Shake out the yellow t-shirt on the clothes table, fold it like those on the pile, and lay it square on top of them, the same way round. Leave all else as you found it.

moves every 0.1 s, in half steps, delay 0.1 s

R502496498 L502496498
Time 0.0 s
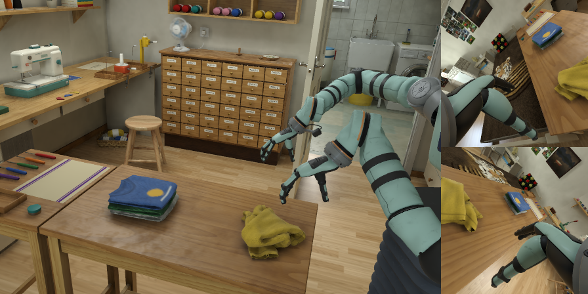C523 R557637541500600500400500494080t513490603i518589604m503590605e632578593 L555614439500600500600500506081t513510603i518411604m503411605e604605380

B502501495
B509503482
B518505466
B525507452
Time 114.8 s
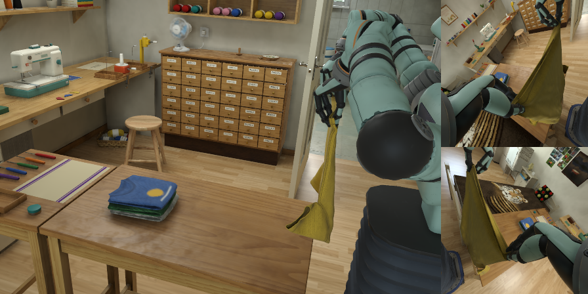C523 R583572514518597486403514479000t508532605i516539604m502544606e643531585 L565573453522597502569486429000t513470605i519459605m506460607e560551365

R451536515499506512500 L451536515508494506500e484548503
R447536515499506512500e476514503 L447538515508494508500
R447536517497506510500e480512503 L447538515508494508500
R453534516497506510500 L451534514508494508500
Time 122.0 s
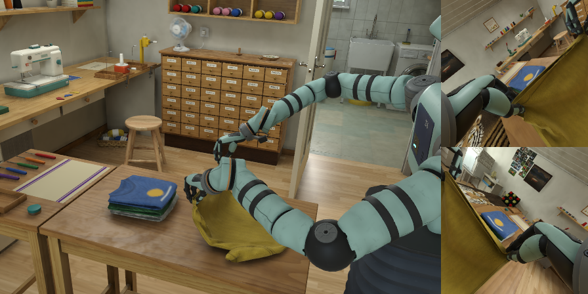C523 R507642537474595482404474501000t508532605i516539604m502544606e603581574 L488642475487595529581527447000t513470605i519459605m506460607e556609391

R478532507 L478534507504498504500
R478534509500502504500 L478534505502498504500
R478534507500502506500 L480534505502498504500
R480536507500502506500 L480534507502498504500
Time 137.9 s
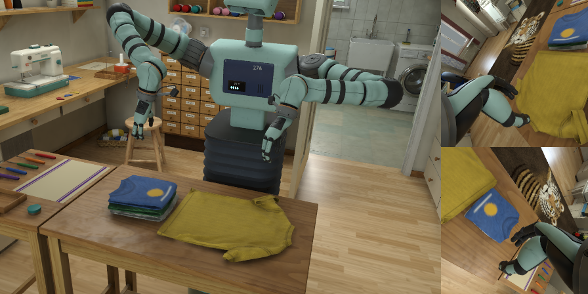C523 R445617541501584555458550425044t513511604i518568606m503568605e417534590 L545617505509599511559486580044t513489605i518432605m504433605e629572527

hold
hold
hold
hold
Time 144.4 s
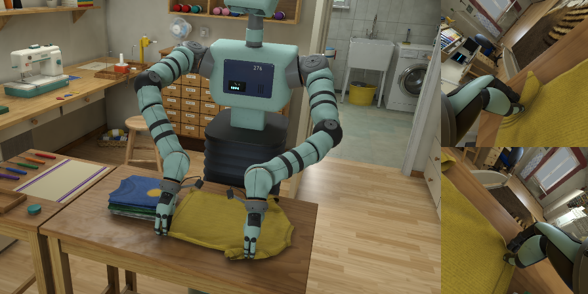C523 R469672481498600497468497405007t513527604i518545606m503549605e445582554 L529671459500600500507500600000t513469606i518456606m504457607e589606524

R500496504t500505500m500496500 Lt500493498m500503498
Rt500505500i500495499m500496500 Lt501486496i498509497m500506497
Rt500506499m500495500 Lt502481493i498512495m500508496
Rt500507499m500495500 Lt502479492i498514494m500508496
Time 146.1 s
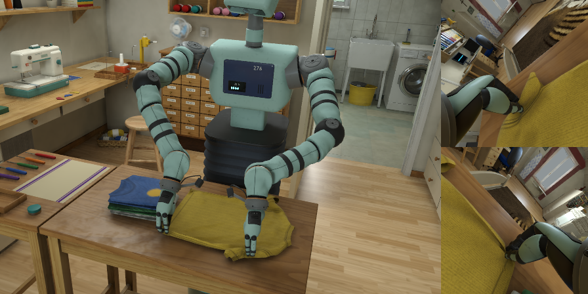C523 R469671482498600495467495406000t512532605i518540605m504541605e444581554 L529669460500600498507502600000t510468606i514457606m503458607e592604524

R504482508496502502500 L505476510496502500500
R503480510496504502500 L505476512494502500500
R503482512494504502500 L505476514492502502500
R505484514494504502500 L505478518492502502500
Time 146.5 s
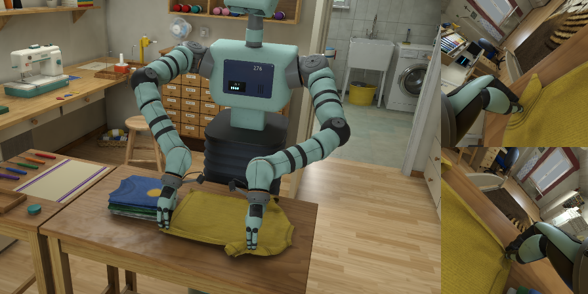C523 R469667483497600492465492407000t512533605i518540605m504541605e442579555 L530665462500600494509506599000t510468606i514457606m503458607e596603524

R505486516492502502500 L507480520490504501500
R505486518492502504500 L507482522490504501500
R507488518492504504500 L509484524490504501500
R507490518492504504500e500498500 L509486524488504501500
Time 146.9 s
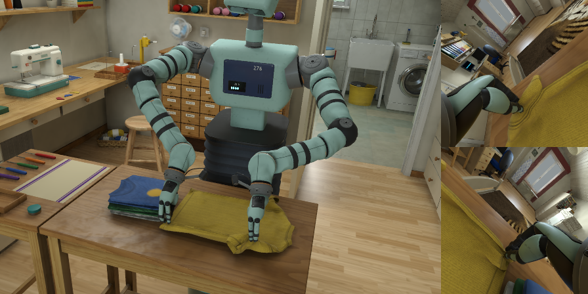C523 R470665486495599486464485408000t512533605i518540605m504541605e440578556 L531661466498599486511514598000t510468606i514457606m503458607e603604525

R507492520492502504500e500498500 L509488526488504501500
R507492520492502504500 L511490527490504501500
R505494518492502504500 L509494526490504501500
R505498518492502504500 L509498524488504501500e518504507
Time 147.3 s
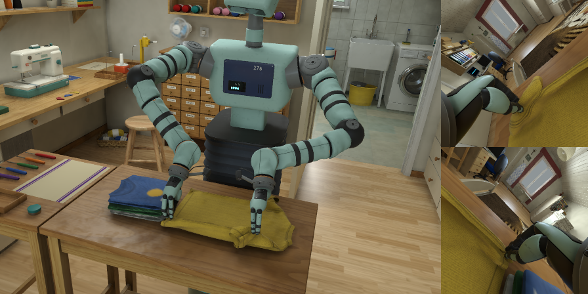C523 R472663490492598480462478410000t512533605i518540605m504541605e439578556 L533659471496597478514522596000t510468606i514457606m503458607e608606527

R505500518492504504500 L509502526488504501500
R505502518492504504500 L509504524490504501500
R507504518492502504500 L509508524490504501500
R505504518492502504500 L509512524488504501500
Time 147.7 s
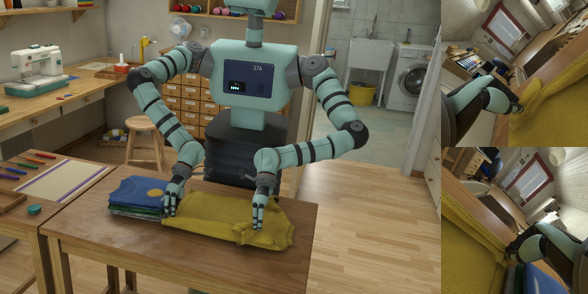C523 R473664493489596474461472412000t512533605i518540605m504541605e439581557 L535660476494595470517531594000t510468606i514457606m503458607e612608529

R505506518494504504500 L509512524488504501500
R505508516494504502500 L507512522490504503500
R505506514494502502500 L507514520492504504500
R505506512494502504500e498528508 L507514518492502502500
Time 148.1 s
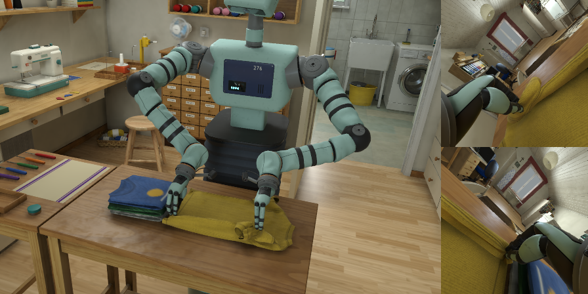C523 R474666496486594470460467415000t512533605i518540605m504541605e439585558 L536663480492592462519539590000t510468606i514457606m503458607e616612533

R503510510e495534512 L505514514
R502508508496500502500e495528512 L503512512496500500500
R502504508e497522510 L501510510496502502500
R502504508498502500500e498520508 L502506508496502502500
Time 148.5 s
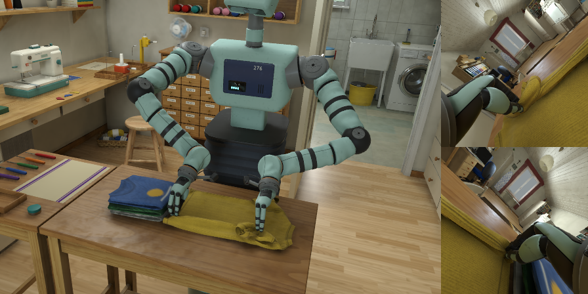C523 R474668498484593467460463416000t512533605i518540605m504541605e438591560 L537667483491591459519542589000t510468606i514457606m503458607e616614535

R500502506498502500500e498518508 L502504506
Re498512504 L502502504
R500498502
hold
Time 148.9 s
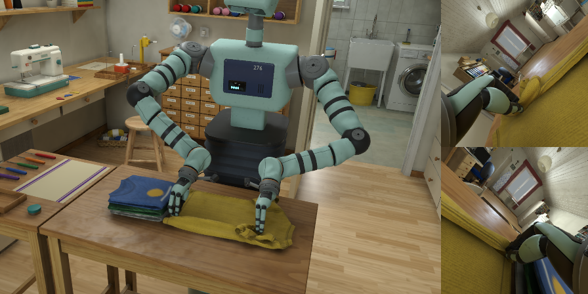C523 R474669499484593466459463417000t512533605i518540605m504541605e437594561 L538668484490590458520544588000t510468606i514457606m503458607e617615536

hold
hold
R502498504 L500498504
R502498508 L502498506
R501498510 L502498508
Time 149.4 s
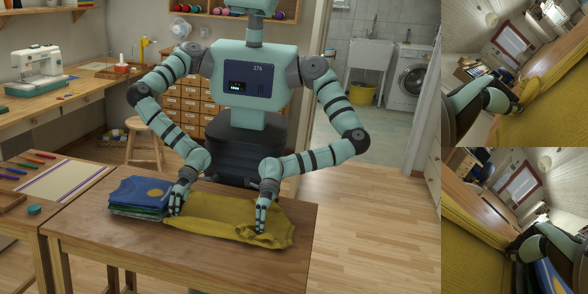C523 R475669499484593466459463417000t512533605i518540605m504541605e437594561 L538668484490590458520544588000t510468606i514457606m503458607e617615536

R503498512 L503498510
R503498514500500502500 L503498512
R503498514 L503498512
R503500510 L502498508
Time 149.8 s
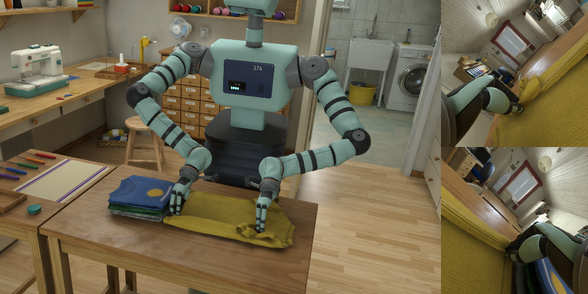C523 R475669501483593466459462417000t512533605i518540605m504541605e436595562 L538668486490590458520544588000t510468606i514457606m503458607e618616537

R502500508 L502500506498500498500
hold
L500498502500500500500
L500496502
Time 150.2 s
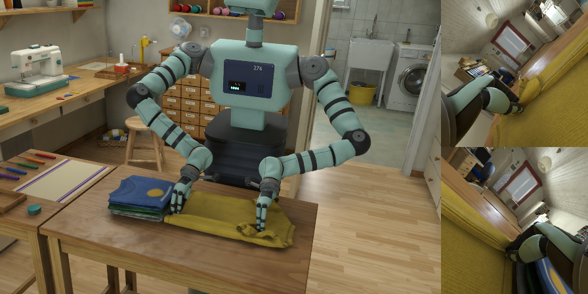C523 R475670502483593466459462417000t512533605i518540605m504541605e436595562 L538669487491590457520544588000t510468606i514457606m503458607e618616537

hold
R500496502500498500500t502516494
Rt502508497i499497499m499502500 L500496502t503488496i502508497m500501498
R502494504t501494500i500512502m499513501 L500494502t503505499i503493500m500489499
R502492504502500498500t501484500i500522501m499517501 L500492502502500500500t502517499i502481500m500480499
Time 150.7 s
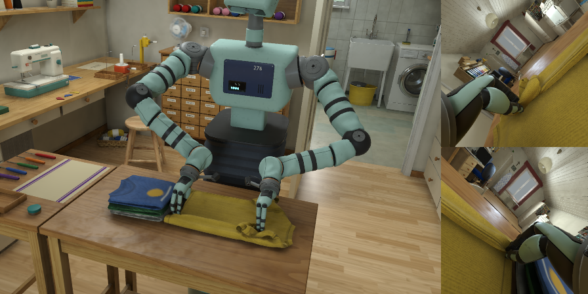C523 R476669503484593466460462416000t511532604i518542605m504544605e436595562 L538668487491590457520544588000t511468605i516456606m503455606e618616537

R500492502t501481500i500522500m500519500 L500492502t502520499i502480500m500483499e498490492
R500492502502500498500t500487500i500514499 L500492504502500500500t500515499i501484499m500487499
R500490504i500507499 L502490504t500506499i501493499
R500490504502500500500 L502490502502500500500
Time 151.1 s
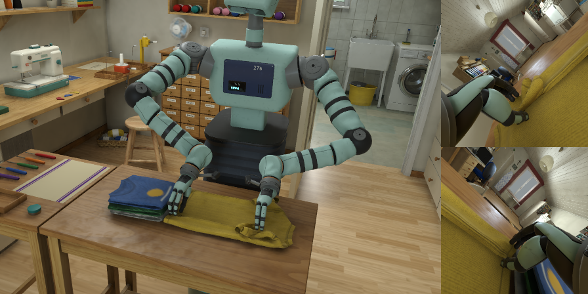C523 R476668503485593468460464416034t512515605i518563606m504563605e435594562 L539667487490591459520542588037t513486604i518436605m503437605e618615536

R500490502502500500500m500501500 L500492502
R502492502502500498500 L500492502502500498500
hold
R500496502
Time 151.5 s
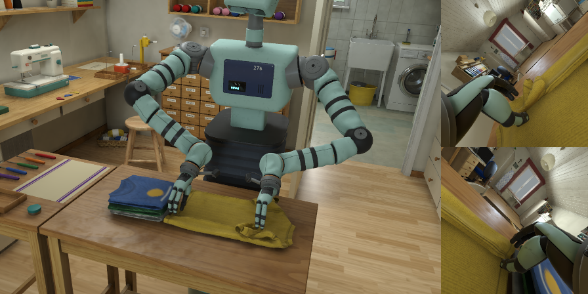C523 R476667503486594469460466415036t512515605i518564606m504563605e435593562 L539666487491591460520541589038t513486604i518435605m503436605e619614536

L500496502
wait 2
R500488504502500500500 L500488504502500500500
R502476504504498498500e496478496 L500478504506502500500
R504464506506498498500e492468496 L502464506508504498500
